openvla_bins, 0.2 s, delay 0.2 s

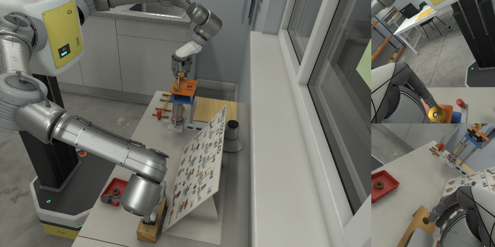R -107 254 800, -6 79 61, 18 -60 78, 58, tips 13 14 134, 25 88 136, 7 88 135, -11 43 72. L -19 -205 1120, -5 80 60, 88 -25 41, 11, tips 15 -31 134, 16 -69 136, 7 -48 67, -11 -46 60. Base. Camera 816, 5 -79 -61

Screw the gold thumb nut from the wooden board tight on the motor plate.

128 128 128 128 128 128 144 128 128 128 128 128 128 128 128 128 128 128 128 128 128 128 126 133 132 27 128 135 130 127 121 130 128 128 128 128 128 128 128 128 128
